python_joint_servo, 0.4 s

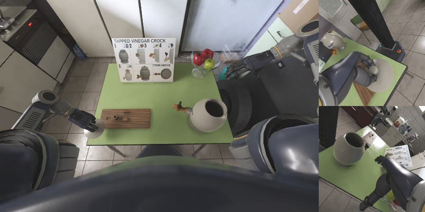R joints 71 86 -83 55 119 -102 -102, 440 -449 262, 0 0 -100, -1 100 0, 96, tips 15 -29 113, 21 123 113, 4 124 114, -12 124 111, -29 119 90. L joints 93 63 -100 87 95 -100 -121, 278 375 91, 0 0 -100, 50 87 0, 22, tips 15 -29 124, 24 -68 125, 6 -64 124, -10 -42 56, -22 -41 51. Torso joints 612. Base. Camera 95 -4 692, 44 -3 -90, -6 -100 0
right.servo_j([1.234, 1.504, -1.451, 0.961, 2.084, -1.788, -1.774])
right.gripper.move(0.096)
right.move_thumb(0.015, -0.029, 0.113)
right.move_index(0.021, 0.123, 0.113)
right.move_middle(0.004, 0.124, 0.114)
right.move_ring(-0.012, 0.124, 0.111)
right.move_little(-0.029, 0.119, 0.090)
left.servo_j([1.618, 1.106, -1.737, 1.519, 1.660, -1.739, -2.115])
left.gripper.move(0.022)
left.move_thumb(0.015, -0.029, 0.124)
left.move_index(0.024, -0.068, 0.125)
left.move_middle(0.006, -0.064, 0.124)
left.move_ring(-0.010, -0.042, 0.056)
left.move_little(-0.022, -0.041, 0.051)
torso.move(0.612)
base.move(0.000, 0.000, 0.000)

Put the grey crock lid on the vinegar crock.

right.servo_j([1.234, 1.502, -1.452, 0.960, 2.083, -1.787, -1.775])
right.move_little(-0.029, 0.120, 0.089)
left.servo_j([1.592, 1.094, -1.724, 1.692, 1.689, -1.724, -1.914])
left.gripper.move(0.007)
left.move_thumb(0.017, -0.045, 0.120)
left.move_index(0.022, -0.057, 0.123)
left.move_middle(0.006, -0.059, 0.123)
left.move_ring(-0.010, -0.043, 0.056)
left.move_little(-0.021, -0.041, 0.052)
